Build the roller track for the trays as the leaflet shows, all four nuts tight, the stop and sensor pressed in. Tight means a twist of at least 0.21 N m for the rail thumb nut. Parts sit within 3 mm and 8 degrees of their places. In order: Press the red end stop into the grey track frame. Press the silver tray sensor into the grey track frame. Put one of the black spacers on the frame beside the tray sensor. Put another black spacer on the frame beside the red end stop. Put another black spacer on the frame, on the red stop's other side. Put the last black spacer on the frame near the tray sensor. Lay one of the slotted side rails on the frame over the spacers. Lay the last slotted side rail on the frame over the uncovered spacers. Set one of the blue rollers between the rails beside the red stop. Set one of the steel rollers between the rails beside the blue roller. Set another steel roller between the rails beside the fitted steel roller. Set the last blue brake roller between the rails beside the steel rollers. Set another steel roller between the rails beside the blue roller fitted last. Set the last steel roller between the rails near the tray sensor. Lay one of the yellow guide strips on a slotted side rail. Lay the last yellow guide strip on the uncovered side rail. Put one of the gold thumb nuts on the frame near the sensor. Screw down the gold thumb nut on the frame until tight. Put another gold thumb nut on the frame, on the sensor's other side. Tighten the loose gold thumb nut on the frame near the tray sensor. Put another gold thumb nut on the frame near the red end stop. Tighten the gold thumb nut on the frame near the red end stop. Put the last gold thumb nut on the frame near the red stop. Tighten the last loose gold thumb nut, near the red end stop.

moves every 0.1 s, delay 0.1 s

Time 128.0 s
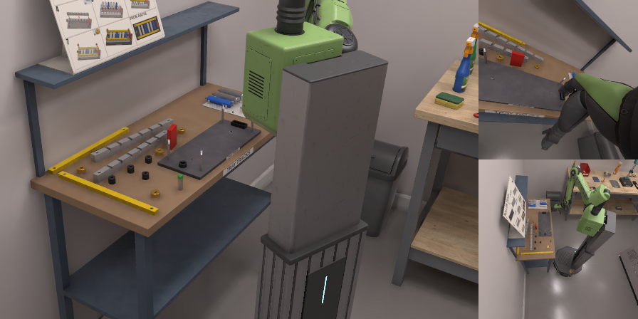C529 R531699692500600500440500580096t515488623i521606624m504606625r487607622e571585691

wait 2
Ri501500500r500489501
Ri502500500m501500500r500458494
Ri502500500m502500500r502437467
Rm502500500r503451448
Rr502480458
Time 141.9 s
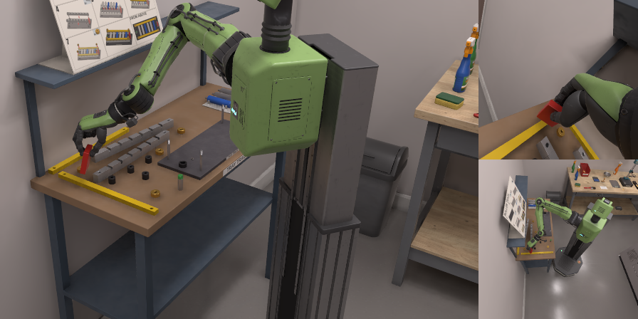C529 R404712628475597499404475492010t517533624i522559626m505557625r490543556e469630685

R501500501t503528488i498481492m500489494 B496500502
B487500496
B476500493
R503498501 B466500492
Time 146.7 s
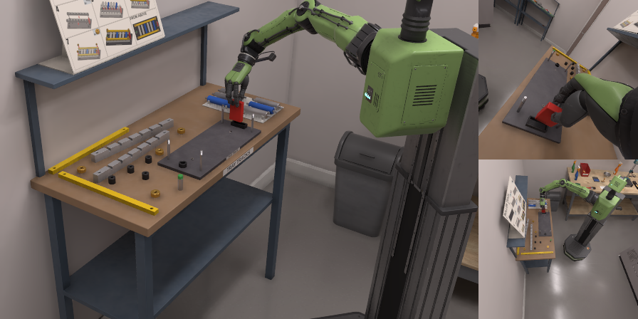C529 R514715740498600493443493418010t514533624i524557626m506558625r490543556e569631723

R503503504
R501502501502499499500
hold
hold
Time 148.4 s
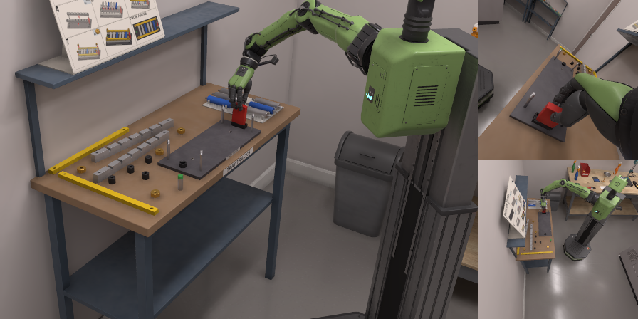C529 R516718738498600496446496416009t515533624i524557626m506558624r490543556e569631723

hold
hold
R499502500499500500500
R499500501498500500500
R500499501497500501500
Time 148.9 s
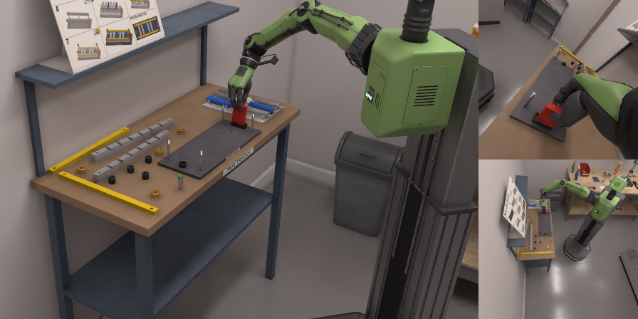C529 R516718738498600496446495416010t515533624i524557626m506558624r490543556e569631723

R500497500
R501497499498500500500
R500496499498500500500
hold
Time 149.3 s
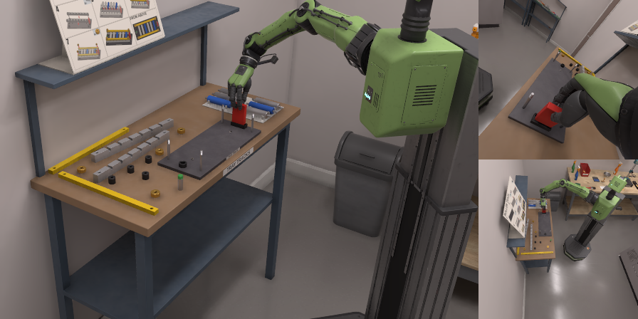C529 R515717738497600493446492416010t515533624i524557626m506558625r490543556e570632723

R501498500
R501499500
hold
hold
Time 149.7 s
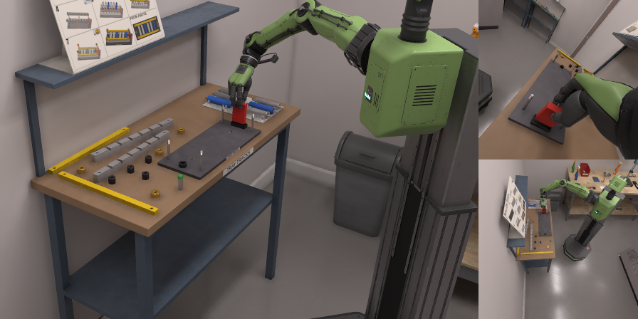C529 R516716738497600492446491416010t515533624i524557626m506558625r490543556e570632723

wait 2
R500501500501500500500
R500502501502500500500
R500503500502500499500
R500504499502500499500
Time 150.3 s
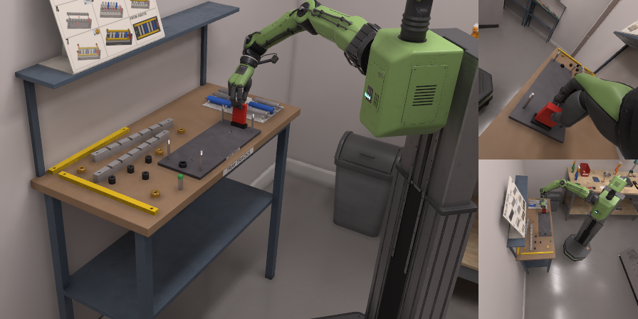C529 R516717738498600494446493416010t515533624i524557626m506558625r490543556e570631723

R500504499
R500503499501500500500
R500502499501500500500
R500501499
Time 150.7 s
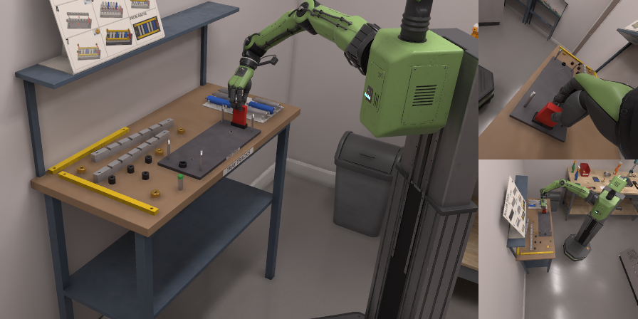C529 R516719738498600495446495416010t515533624i524557626m506558625r490543556e569631723

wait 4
R501500500
hold
hold
hold
R500502500
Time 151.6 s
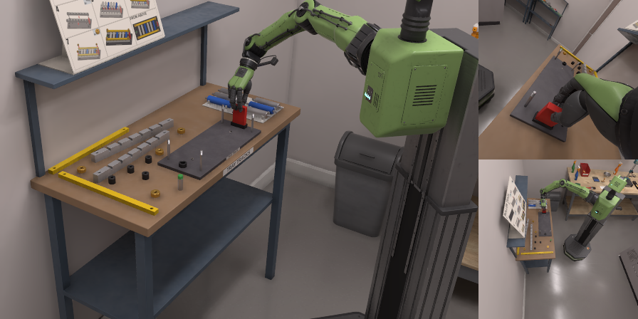C529 R516719738498600496446495416010t515533624i524557626m506558625r490543556e569631723

R500507500e499507500
R500512500e499512500
R500512500e499512500
Re500508500
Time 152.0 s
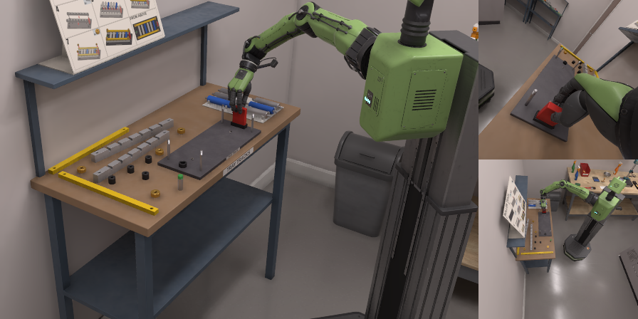C529 R516721738498600496446495416009t515533624i524557626m506558624r490543556e569635723

hold
R501510500
hold
hold
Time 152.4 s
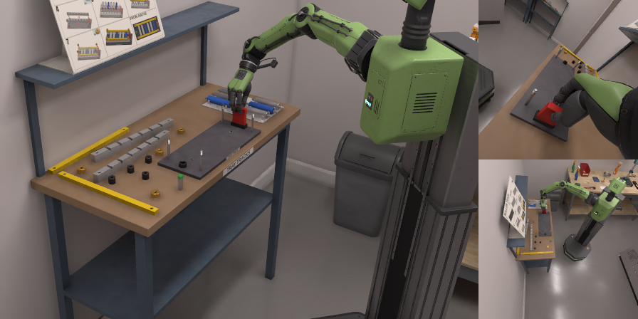C529 R516721738498600496446496416009t515532624i524557626m506558624r490543556e569635723

Rt503526489i497486494m499490495
Rt502522492i497488495m499492496
R501509500t502519494i497490496m500494498
Rt502516496i498491497m500495499
Rt502514496i498492497m500496499
Rt502513497i499492498
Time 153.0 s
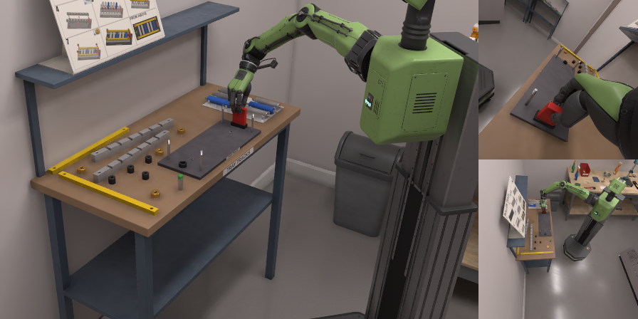C529 R515722738498600496446496416010t515532624i524557626m506558624r490543556e569635723

Rt501512497i499493498m500497499
R501502500e501497501
R501496500t501511497e501492500
R501492500e501489500
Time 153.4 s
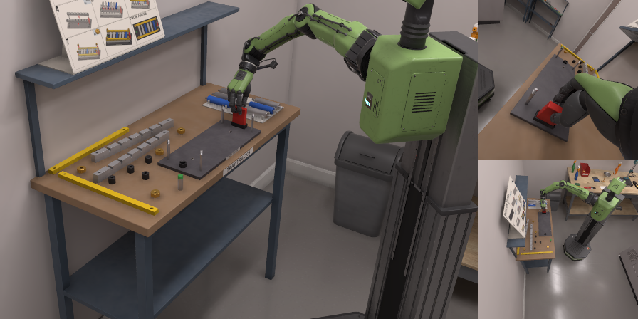C529 R515722738498600496446496416011t515531625i525557626m507559625r490543556e569634723

R501493499e500492500
R501494499
Rt501510497
hold
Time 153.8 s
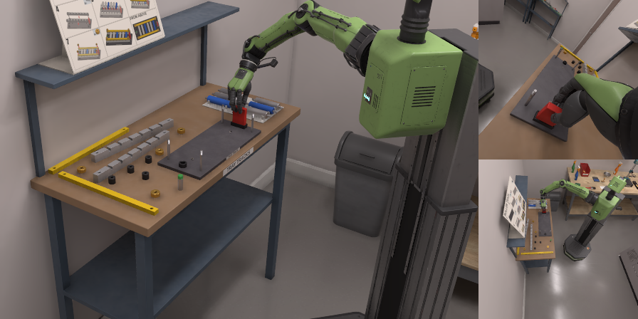C529 R516721738498600496446495416012t514531624i525557626m507559625r490543556e569632723

hold
Rt501507499i498495499m500497499
Rt500502500i500499500m500499500
Rt500499500i500501500m500501500
Rt500498499i500502499m500502499
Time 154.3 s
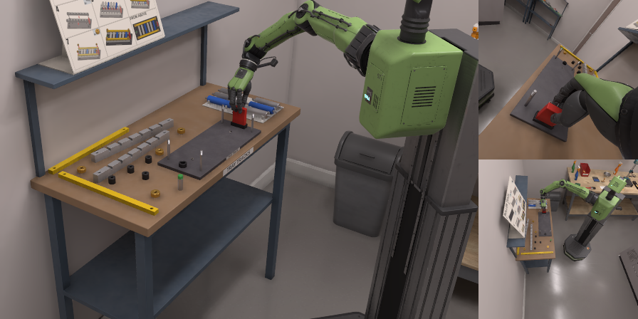C529 R516720738498600496446495416014t514530625i525559627m507560626r490543556e569632723

Rt500497499i500503499m500504499
Rt500495500i500507500m500505500r500500501
Rt501495500i500510499m500507500r500498505
Rt501497500i499507499r500499505
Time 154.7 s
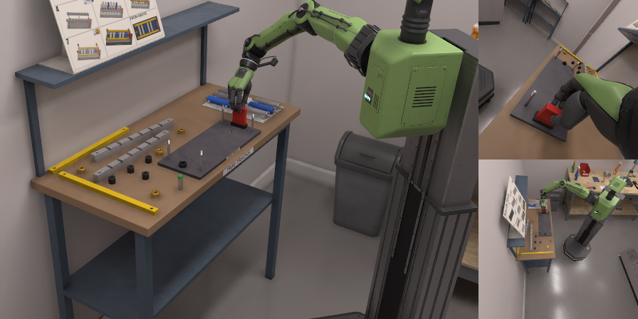C529 R516720738498600496446495416025t514526624i525566626m507566625r490542558e569632723

Rt501499500r500499505
Ri499500500r500499505
R500497499499499499500t500501500r500499505
R498485497497496498500
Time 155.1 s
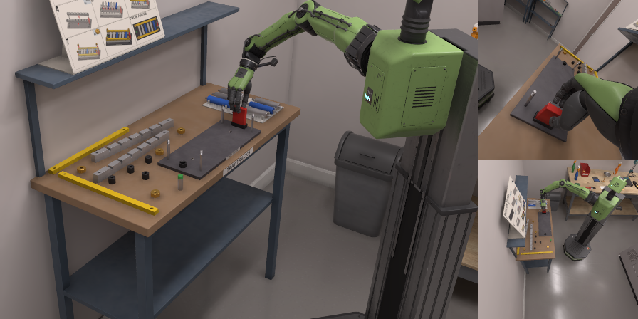C529 R516719738499600495446495416028t515525624i524569625m507568625r490541565e569632723

R495476490495493497500
R489478474495491495500
R485486459495491495500
R485495452496491496500
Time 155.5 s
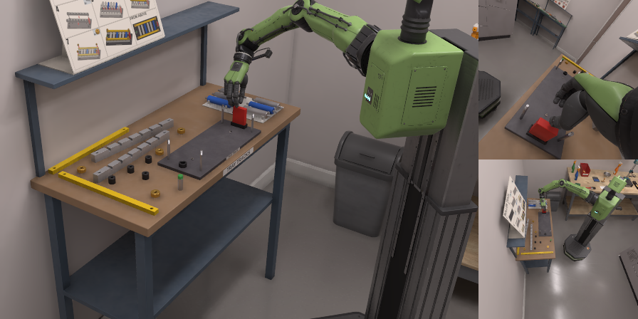C529 R511711728505599488457491410028t515525624i523568625m507568625r490541566e563627720

R488501450497492497500t500498500i500502500m499502500
R491505449498493498500
R494507449499494500500
R496507449499494501500
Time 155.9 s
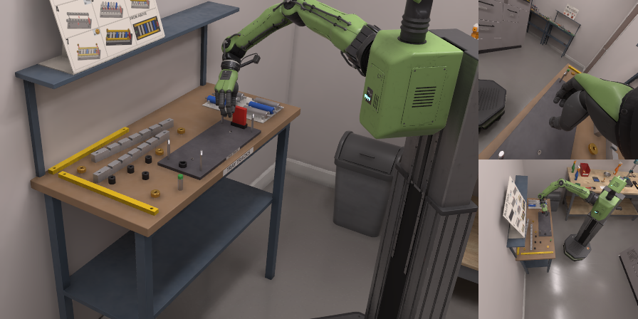C529 R506713707510599486466490406031t515524624i524570625m506570625r490541566e556622717

R499505448500494501500
R502503448500493500500
R505500449500493500500
R508497449500493500500
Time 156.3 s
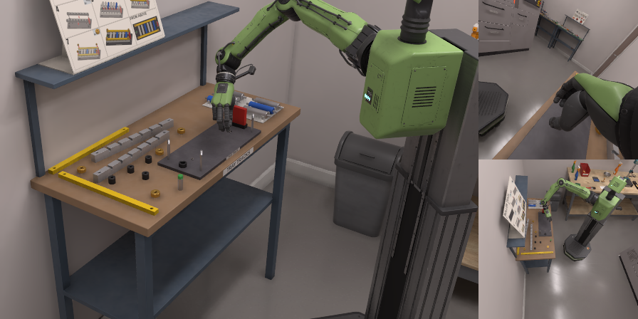C529 R506715684511599488476491403031t515523624i524570625m506570625r490541566e551617712

R511494449500492500500
R515492450500492500500
R517489452500492500500
R518487455500492501500
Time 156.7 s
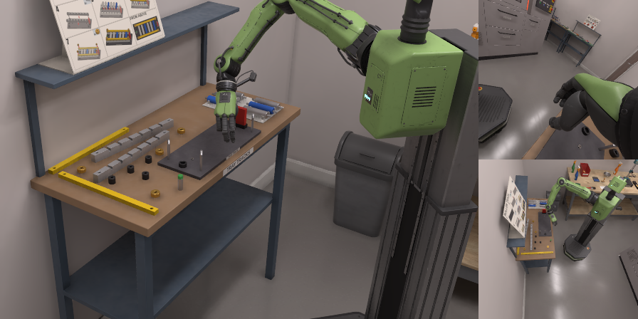C529 R510712663513599490488492401031t515523624i524570625m506570625r490541566e545610707

R519486460500492501500
R517486469500493501500
R513489478500496501500
R507494489500498500500
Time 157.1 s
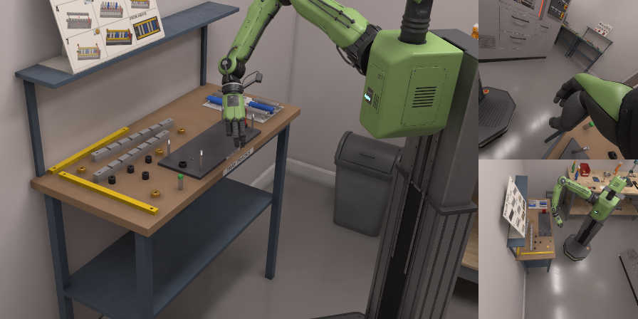C529 R516706648512599493497493400031t515523624i524570625m506570625r490541566e543603701

hold
hold
hold
hold
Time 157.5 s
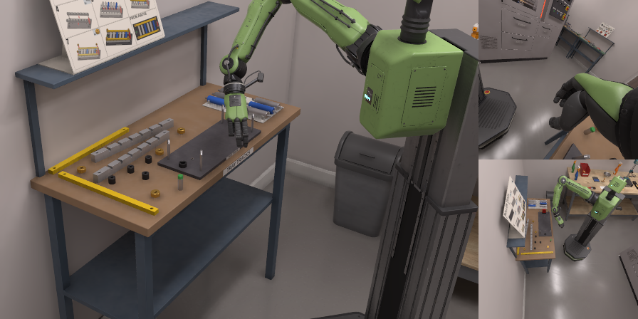C529 R517706648512599493498493400031t515523624i524570625m506570625r490541566e542602701

R500500500
B505500500
B516500500
B531500500
B544500501
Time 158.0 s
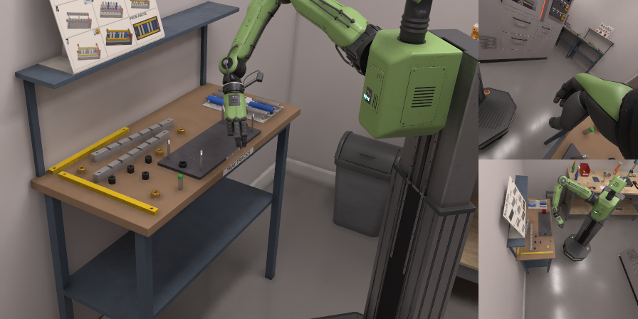C529 R514705647512599492498493400031t515523624i524570625m506570625r490541566e536603700

B554500501
B559500501
B560500500
B557500500
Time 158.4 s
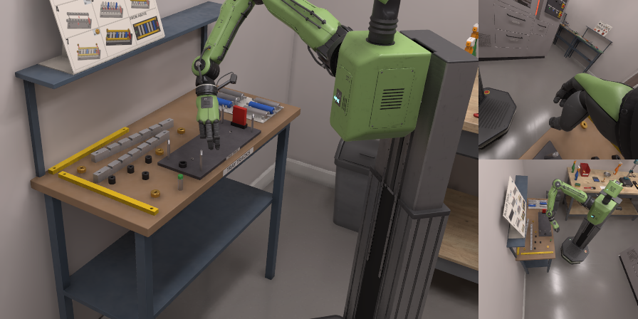C529 R490706641512599493498493400031t515523624i524570625m506570625r490541566e513603693

B551500500
B542500500
B528500500
B513500500
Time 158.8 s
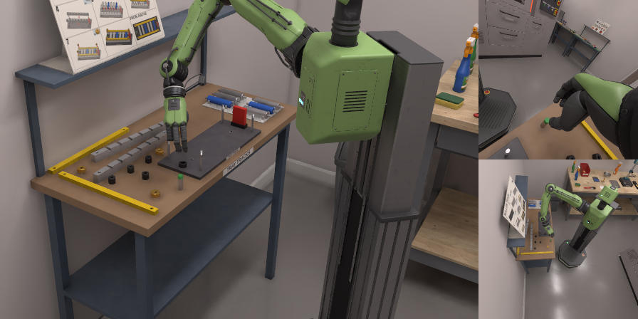C529 R470706635513599493498493400031t515523624i524570625m506570625r490541566e495602689

hold
hold
hold
hold
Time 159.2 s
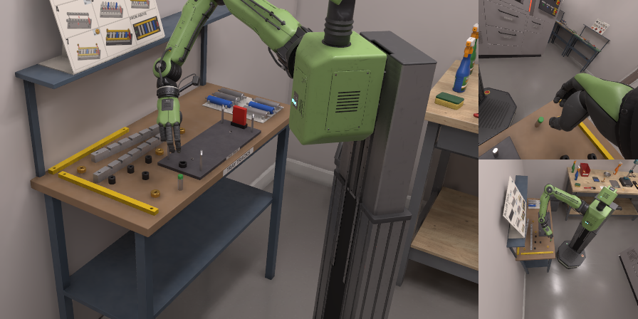C529 R469706635512599493498493400031t515523624i524570625m506570625r490541566e494603688

hold
hold
hold
hold
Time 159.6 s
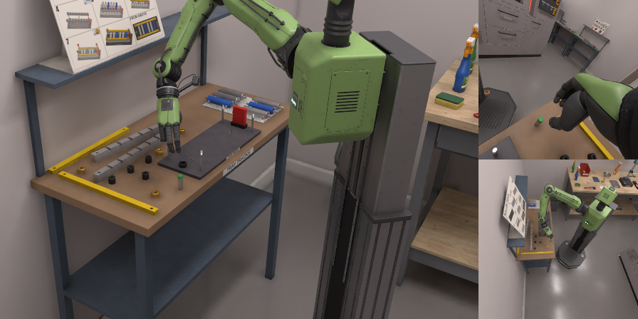C529 R469706635512599493498493400031t515523624i524570625m506570625r490541566e495603688

hold
hold
R500504500e500504500
R501511500e500511500
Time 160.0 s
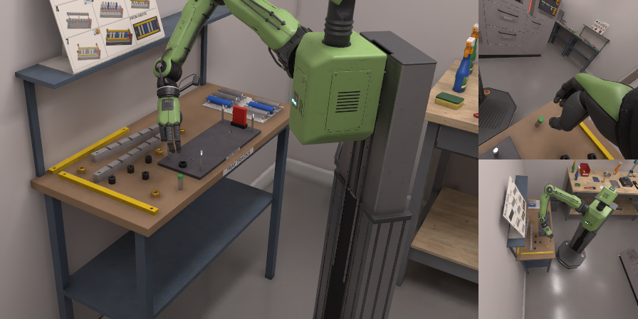C529 R469706635512599493498493400031t515523624i524570625m506570625r490541566e495603688

R500519500e500518500
R499525499e500523500
R499528499e499524500
R500527499e500524500
